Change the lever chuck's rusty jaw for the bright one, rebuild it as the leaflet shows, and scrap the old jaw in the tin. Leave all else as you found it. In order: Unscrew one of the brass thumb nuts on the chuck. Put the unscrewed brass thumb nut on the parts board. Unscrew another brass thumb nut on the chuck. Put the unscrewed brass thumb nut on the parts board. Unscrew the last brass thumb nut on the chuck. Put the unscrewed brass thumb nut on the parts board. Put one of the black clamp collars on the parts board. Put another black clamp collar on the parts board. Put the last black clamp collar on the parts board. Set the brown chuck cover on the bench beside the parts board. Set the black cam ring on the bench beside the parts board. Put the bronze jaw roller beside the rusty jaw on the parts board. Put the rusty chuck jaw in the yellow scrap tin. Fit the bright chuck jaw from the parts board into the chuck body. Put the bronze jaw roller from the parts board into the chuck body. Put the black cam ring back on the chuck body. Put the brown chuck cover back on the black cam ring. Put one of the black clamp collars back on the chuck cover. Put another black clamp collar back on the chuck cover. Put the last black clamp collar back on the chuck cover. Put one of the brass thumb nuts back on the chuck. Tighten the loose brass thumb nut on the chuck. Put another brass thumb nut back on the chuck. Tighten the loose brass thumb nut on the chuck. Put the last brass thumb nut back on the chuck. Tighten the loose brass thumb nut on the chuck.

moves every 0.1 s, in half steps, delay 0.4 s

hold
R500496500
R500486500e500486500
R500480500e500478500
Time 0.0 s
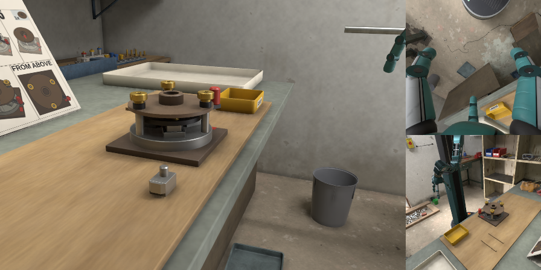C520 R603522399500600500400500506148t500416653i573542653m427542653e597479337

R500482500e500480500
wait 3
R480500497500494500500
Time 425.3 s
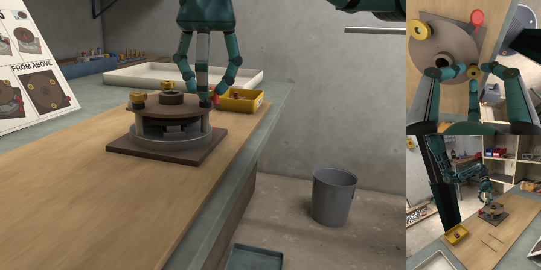C520 R502529390501600500589499454035t500473652i522513653m478513652e580490390

R507500510498574499500
R506502499500594500500m507496499
R501502498503600500500m508495498
R499502502503602500500m509495498
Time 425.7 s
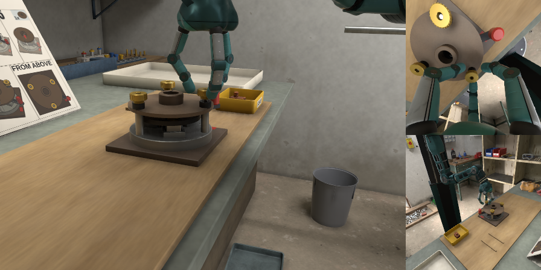C520 R503529394500600500594500465040t500474652i523513653m472516654e583490391

R499502504503602500500
R504502505501602498500m510494497
R506500505501594498500m511494497
R496498492502558497500m512493496
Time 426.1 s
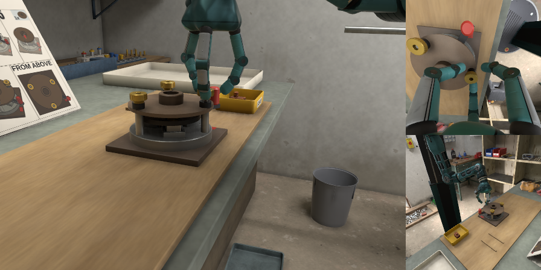C520 R504529393500600499558499419040t500474652i523513653m472516654e577489389

R483498480504510498500m512493496
R486500482503450500500m511494496
R499500492500404500500
R507498500500380500500m499501501
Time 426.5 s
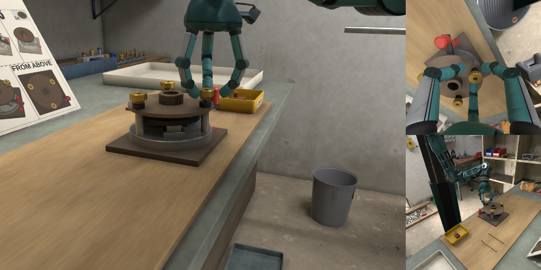C520 R503529393500600499504499400037t500474652i523513653m475514653e568487387

R505498504500374500500m497502501
R502500504499374502500m496502501
R501500506499382502500m496502501
R500500520500424503500m496502501
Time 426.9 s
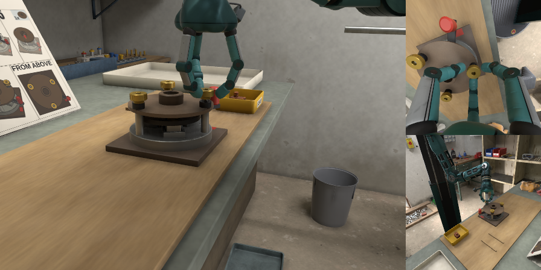C520 R502529390501600500556499417031t500474652i523513653m484510650e574488388

R500500533500476503500
R502500524499532502500
R507500508500574500500
R506502499502594501500m507496499
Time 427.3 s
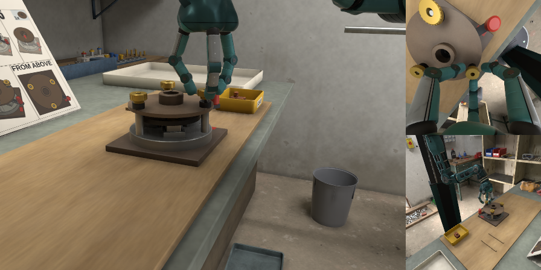C520 R502529392501600500598499478035t500474652i523513653m478513652e582490391

R500502500502600501500m507496498
R499502502503602500500m508495498
R500500503501602498500m509495497
R505500506501602498500m510494497
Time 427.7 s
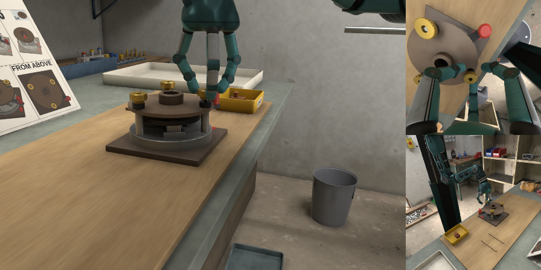C520 R504529394500600499582499443040t500474652i523513653m472516654e581490390

R505500506503594500500m511494497
R495500494504558498500m512493497
R482500481501510498500m512493496
R488500483501450498500m510494496
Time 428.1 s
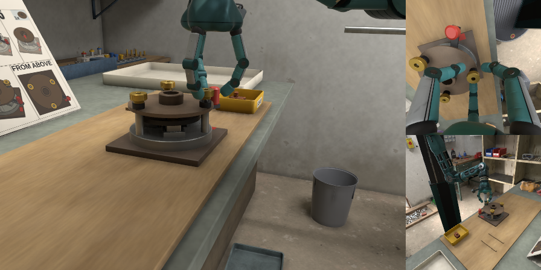C520 R504529393500600499527499404039t500474652i523513653m473516653e572488388

R498500493500404500500
R506500499500380500500m499500500
R506500502499376502500m498501501
R503500502500374503500m497502501
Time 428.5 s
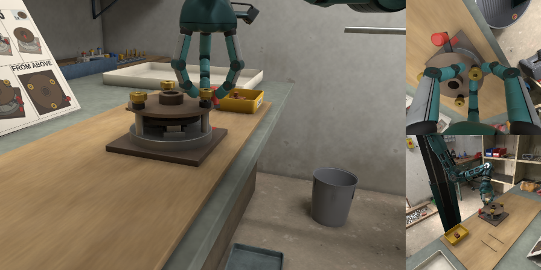C520 R501529391500600500517499401032t500474652i523513653m483510650e567486386

R501498506500382503500m497502501
R500498520500422503500m497502501
R501498531500476503500m497502501
R505500524499534502500
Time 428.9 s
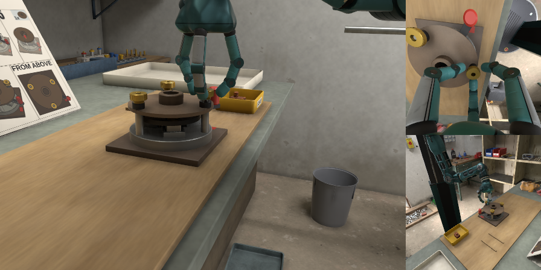C520 R502530391501600500586499448033t500474652i523513653m481511651e579490390

R507500508500574500500
R506500499500594500500m507496499
R503500500502600501500m508496498
R499502502503600500500m508495498
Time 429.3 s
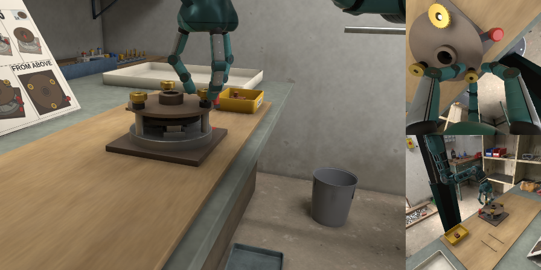C520 R502529394500600500596500471040t500474652i523513653m472516654e583490391

R499502504503600500500m510494497
R502500507501602498500m511494497
R506500505501590498500m511493497
R496500492501526498500m512493496
